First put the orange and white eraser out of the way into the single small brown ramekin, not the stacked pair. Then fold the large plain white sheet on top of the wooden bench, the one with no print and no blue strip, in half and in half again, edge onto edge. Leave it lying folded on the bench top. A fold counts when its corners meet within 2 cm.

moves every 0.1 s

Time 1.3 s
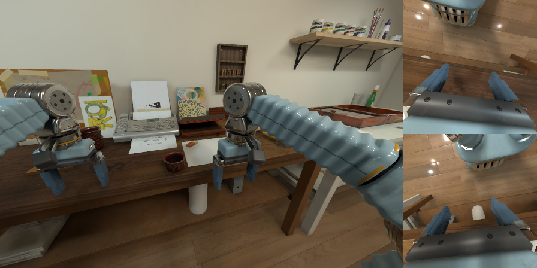C524 R524569324500600500404500471094e570542268 L419569320500600500404500471094e420542247

R500499499 L500499499
R500496499 L500496499
R500490499e500491500 L500490499e500491500
R500481499e500482500 L501481499e500482500
R500474499e500476500 L501473499e500476501
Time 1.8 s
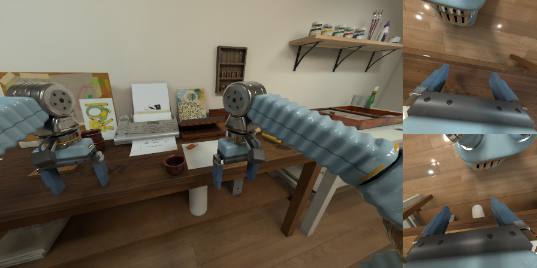C524 R523568325500600500404500471094e569542268 L419568320500600500404500471094e419543247

R500470499e499476502 L500470499e501477503
R500472499e499477502 L500472500e501477503
R500474499e499477501 L500474500e500477501
R501477500e500477500 L500476499e500477500
R501478500e500477499 L500478499e499477499
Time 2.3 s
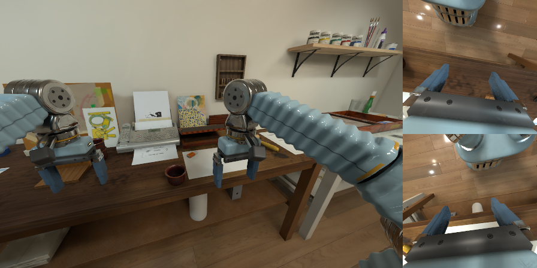C523 R523568327500600500404500472094e568543270 L418568324500600500404500472094e418544252

R500484499e502479498 L501484499e499478497
hold
hold
L500499499
hold
hold
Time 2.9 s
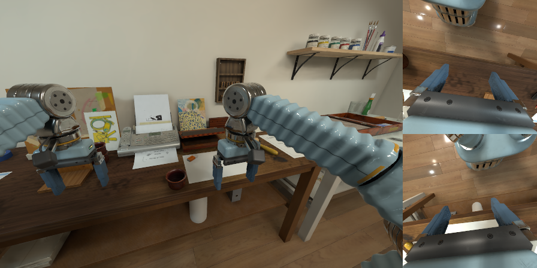C523 R524571324500600500404500471094e571544268 L420571319500600500404500471094e420544246

R489498523503511501490
R478498548506521503480
R471500563507527503500
R472501562508527503485
R472503561508525503500
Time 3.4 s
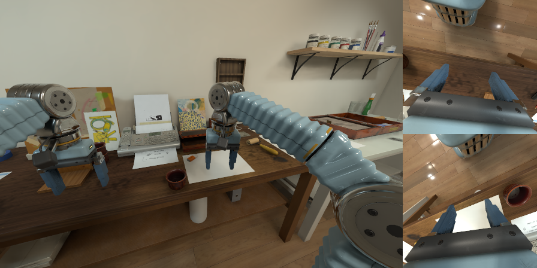C523 R514571345498600508400498503065e561544283 L420571319500600500404500471094e420544246

R473506560508523503495
R474509558507521503500
R475511555506520503496
R476514553506518503500
R477516553506516502496
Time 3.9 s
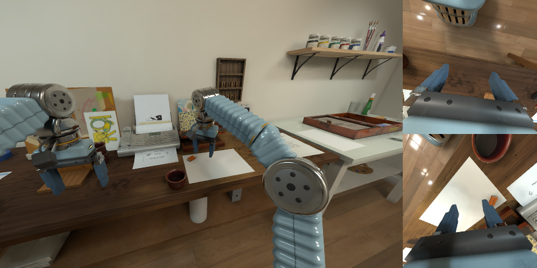C523 R503575371498598518406492534056e546549303 L420571319500600500404500471094e421544246

R476517553506515502500
R478516549505514502500
R485511532504510501500
hold
R499498501
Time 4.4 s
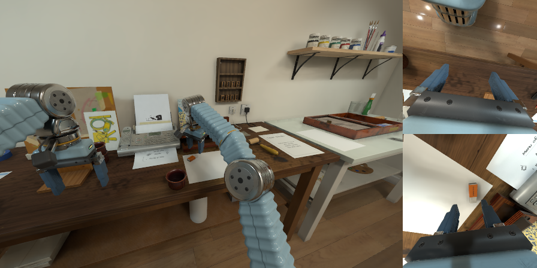C523 R493583392501597525416487553052e531559315 L420571319500600500404500471094e421544245

hold
R500499500
R500503504500502500497
R499512511500505501500
R498520516500507500500
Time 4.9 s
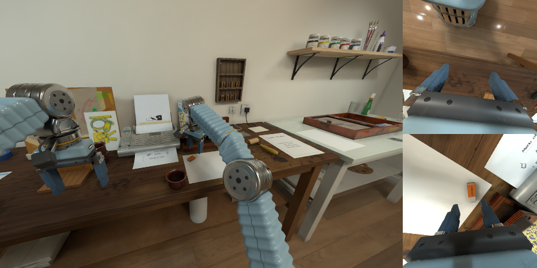C523 R493585394501597525418487556049e530560317 L420571319500600500404500471094e421544246

R499521516500507500500
R499520511
R500520505500502500500
R500515500
R501507499501500501497
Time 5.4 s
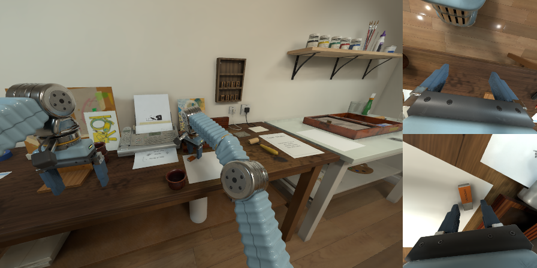C523 R492596399503597524422487561049e530563319 L420571319500600500404500471094e421544246

R501500499501500501497
hold
hold
R500500499500500500500
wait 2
R500498500500500500494
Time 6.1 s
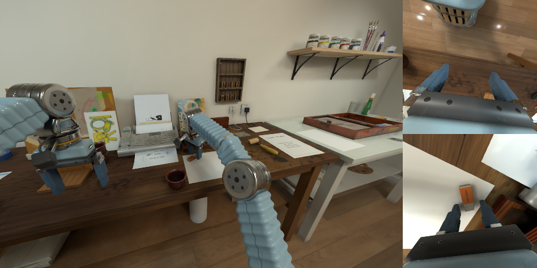C523 R492596399503597525422486561046e531562319 L420571319500600500404500471094e421544246

R500497500
hold
R500497499500500500494
hold
R500498499500500500494
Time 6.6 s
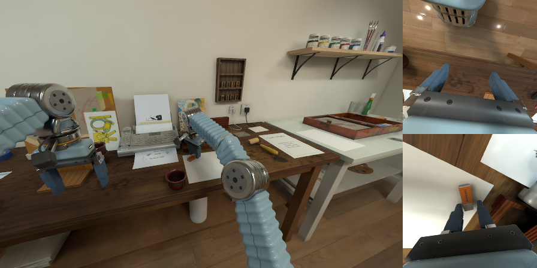C523 R492595399503597524422487561034e530563319 L420571319500600500404500471094e421544246

hold
R501498499501500500494
hold
R500498499500500500494
R500499499
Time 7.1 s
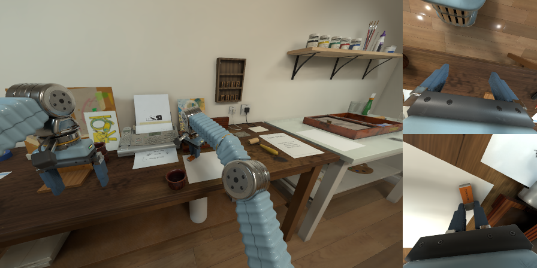C523 R492595399503597525422487561022e530562319 L420571319500600500404500471094e421544246

R500499499500500501494
hold
hold
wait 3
R501497499
hold
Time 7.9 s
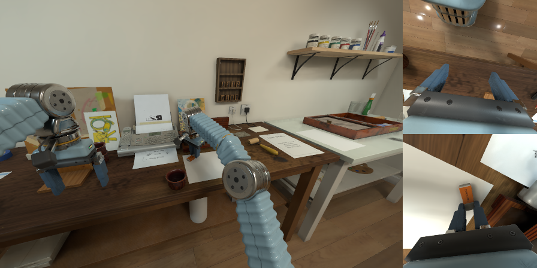C523 R492595399502597525422486562021e531562319 L420571319500600500404500471094e421544246

hold
hold
R504479489500499499500
R506460479501498499500
R504453471505495498500
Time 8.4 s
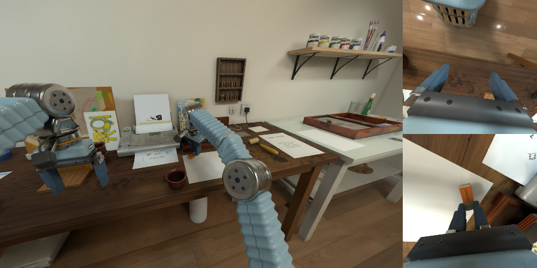C523 R493590397503597525422487561021e531560316 L420571319500600500404500471094e421544245

R499462471509492496500
R494472471514488493500
R490478471516486492500
R488482469518484492500
R487484469518483492500
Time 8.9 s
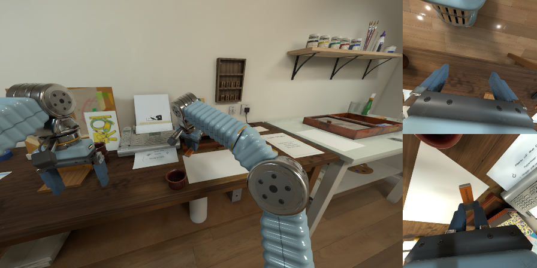C523 R490574381505588548410484540021e540547299 L420571319500600500404500471094e421544246

R486486467519482491500
R484489465519482491500
R483493462519482491500
R482496461519482491500
R482499460519482491500
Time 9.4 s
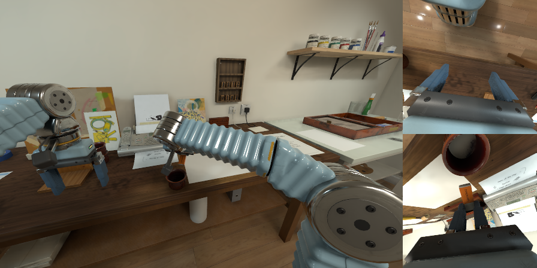C523 R482570364498566575401491505021e553542282 L420571319500600500404500471094e421544246

R482500462518483491500
R488500474512489494500
hold
hold
hold
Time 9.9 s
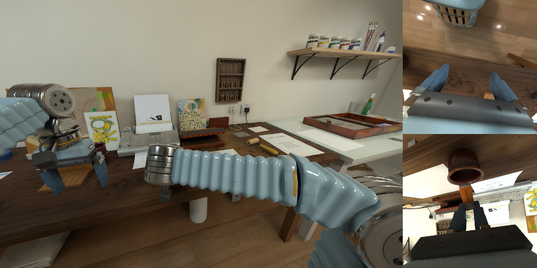C523 R477571354490553584401500488021e558542277 L420571319500600500404500471094e421544246

hold
R500511499
R498522499
R498526499
R499522498
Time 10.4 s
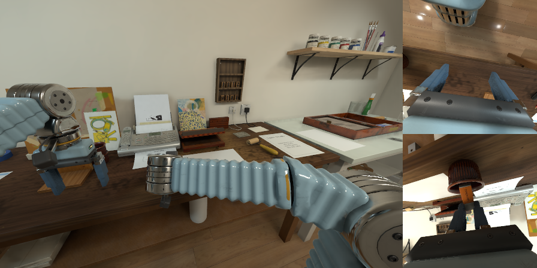C523 R476578354490553584401500489021e557542278 L420571319500600500404500471094e421544246

R500518498
R500515499500500500510
R500509500500500500509
hold
hold
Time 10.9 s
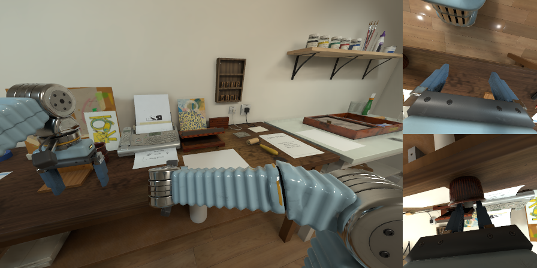C523 R476585354490553584401500489030e557542279 L420571319500600500404500471094e421544246

hold
hold
R501483492
R502468486
R504460485499500500500
R508464492497500500513
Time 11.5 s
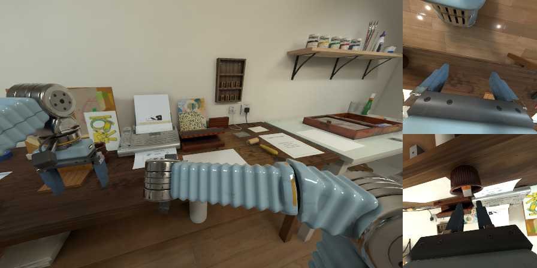C523 R477575350490553584401500489030e559542277 L420571319500600500404500471094e421544246

R520476513490501499500
R532489535483501498524
R540500549479501498500
R541506549479501498513
R538511544482501499500
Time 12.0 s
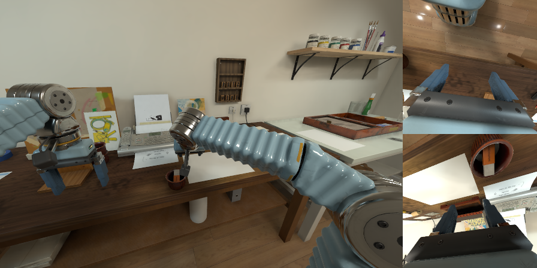C523 R492570365493574567401500490068e559542280 L420571319500600500404500471094e421544246

R534517540485501499513
R532522538487501499500
R531526537488501498513
R531528536489501499500
R528527534490501499500
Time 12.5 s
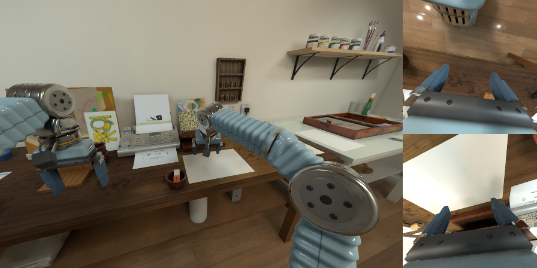C523 R507582385496588547400500491094e554545292 L420571319500600500404500471094e421544246

R519518522
hold
R501499499500500500500
hold
hold
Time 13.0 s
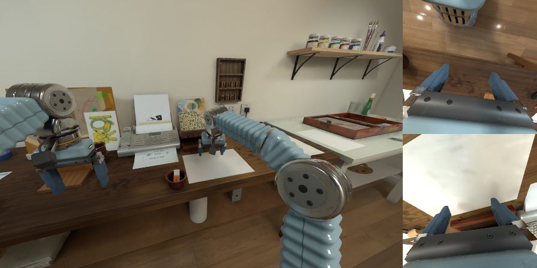C523 R512587391496591542400500492094e553547297 L420571319500600500404500471094e421544246

R500510499
R500522499
R501526499
R501519499
R500509499
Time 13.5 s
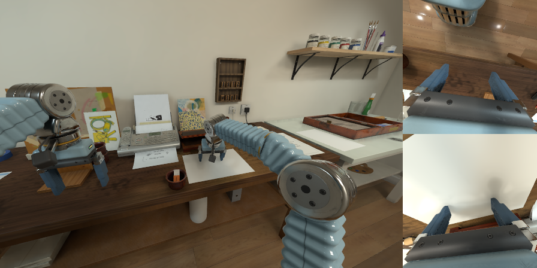C523 R512596391497591542400500492094e554547297 L420571319500600500404500471094e421544246

hold
hold
R503502490500499500500
R506502481
R508502475499499500500
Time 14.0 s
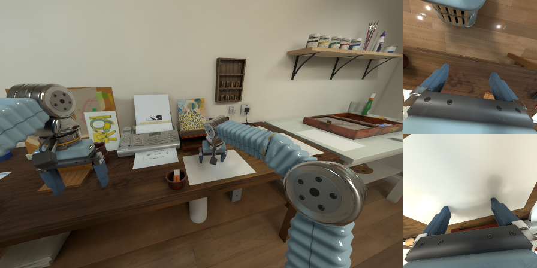C523 R513596388496590543400500491094e556546293 L420571319500600500404500471094e421544246

R508502475499499500500
R508501474499498500500
R508501474
R508501474
R507501476499499499500
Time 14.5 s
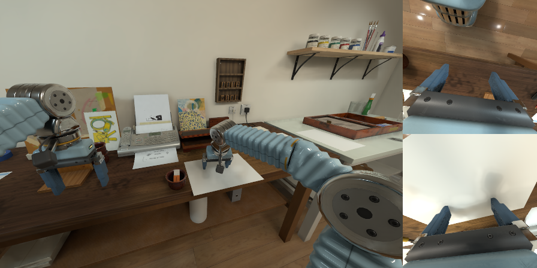C523 R517596376495590543401500489094e563544283 L420571319500600500404500471094e421544246

R505501484
hold
R501501498
hold
hold
R501485498
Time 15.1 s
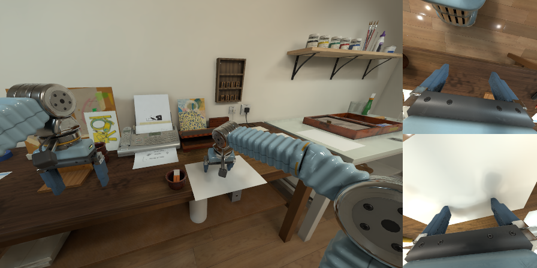C523 R518596372495590543401500488094e565544280 L420571319500600500404500471094e421544246

R501471496500499498494
R499468489503497494496
R498478481506495488496
R497490472510493482500
R496497466512492478494
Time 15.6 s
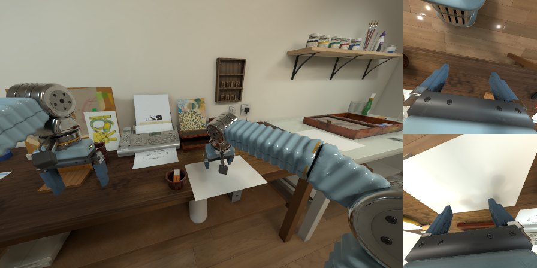C523 R518586367503588547402512484084e566543276 L420571319500600500404500471094e421544246

R495499463513491476500
R495499463513491475494
R495500462513491475500
R495499462513491475494
R494499462512491476500
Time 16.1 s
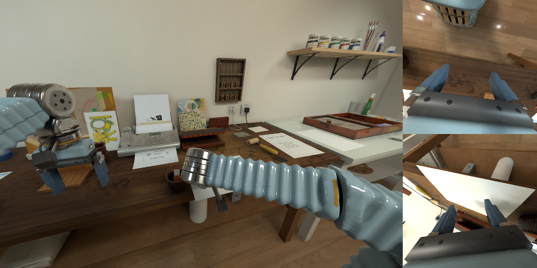C523 R515586347528566570422558477066e569543270 L420571319500600500404500471094e421544246

R493498462513491476494
R493499462513491476500
R493500465513491475497
R494507475512492476500
R494516488511492476500
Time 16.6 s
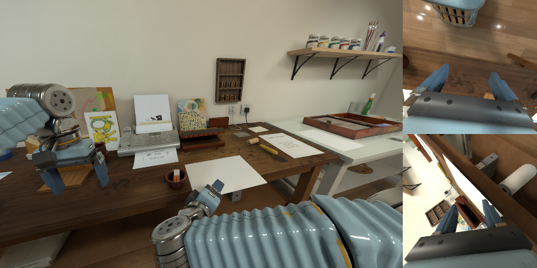C523 R512587331536533587456588485057e566542270 L420571319500600500404500471094e421544246

R494525502511492477500
R495528509511492479500
R497519508507495487500
R499507503
R500500500500500499500
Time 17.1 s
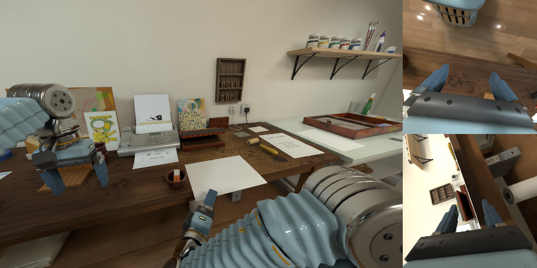C523 R509597333533510594483598495057e553541279 L420571319500600500404500471094e421544246

R501499499
hold
R500499503
R498499510
R496499516
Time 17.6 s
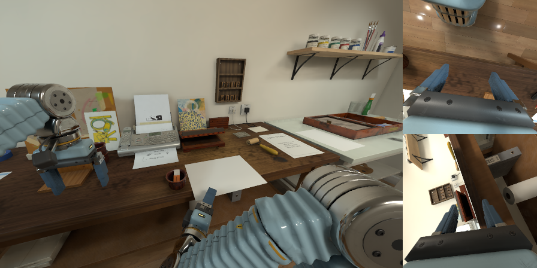C523 R509597335533510594483598495057e553541280 L420571319500600500404500471094e421544246

R496499518
R495498517
R496499517
R496499514
hold
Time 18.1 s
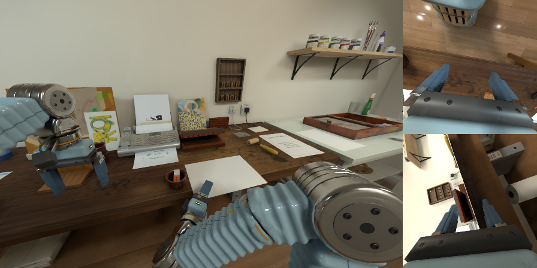C523 R506597343533511594483598495057e550542284 L420571319500600500404500471094e421544246

R500498501
hold
R501498499500500500492
hold
R500499499500500500492
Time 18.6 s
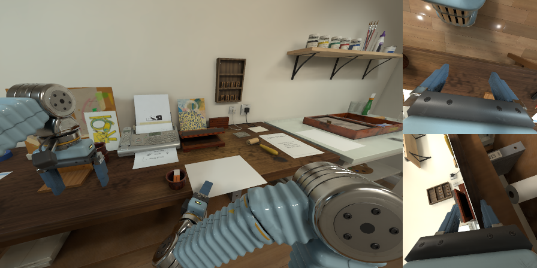C523 R507597343533511594483598495042e551542284 L420571319500600500404500471094e421544246

hold
R500499499500500500492
hold
R501498499500500500492
hold
